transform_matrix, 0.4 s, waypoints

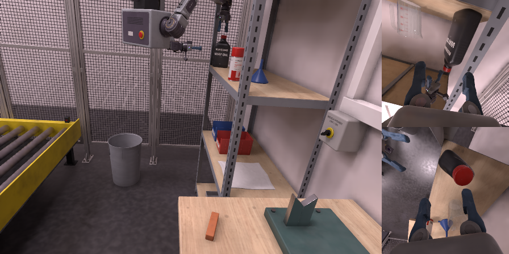R 464 -262 1490, 0 0 -100, 98 -18 0, 61. L 378 -143 1355, 65 -76 0, 76 65 0, 72. Base. Camera -973 -1262 1468, 71 59 -39, 67 -74 8
right matrix: 0.177 0.984 0.001 0.464 0.984 -0.177 -0.004 -0.262 -0.004 0.002 -1.000 1.490; gripper: 0.061
left matrix: 0.001 0.763 0.646 0.378 -0.002 0.646 -0.763 -0.143 -1.000 -0.001 0.002 1.355; gripper: 0.072
base: 0.000 0.000 0.000

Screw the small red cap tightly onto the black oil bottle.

right matrix: 0.177 0.984 -0.005 0.446 0.984 -0.177 -0.004 -0.265 -0.005 -0.004 -1.000 1.490
